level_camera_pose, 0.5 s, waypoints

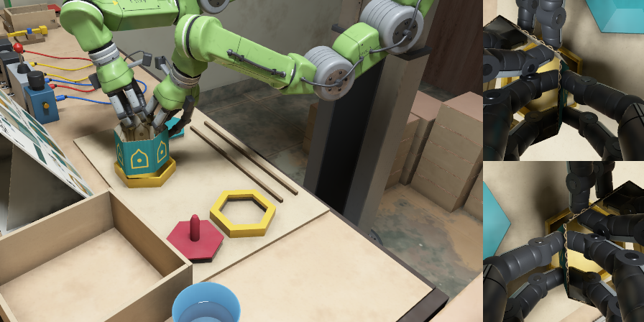R -201 514 852, 39 92 -7, 13 -13 -98, 0, tips 18 -4 145, 18 7 146, -18 6 146, -18 -5 145. L -143 514 828, -33 92 21, 75 12 65, 0, tips 18 3 145, 18 -8 146, -18 -7 145, -18 4 145. Base. Camera 634, 4 58 81, 100 -7 0
R450628463539592493513487402000t500500500i500500500m500500500r500500500 L464628457467592521575512565000t500500500i500500500m500500500r500500500 B500500500

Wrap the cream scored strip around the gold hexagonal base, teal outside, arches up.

R450629463539592493513487402000t500526483i500461470m500460468r500537472 L464629457466592521575513565000t500474482i500542467m500539470r500463472
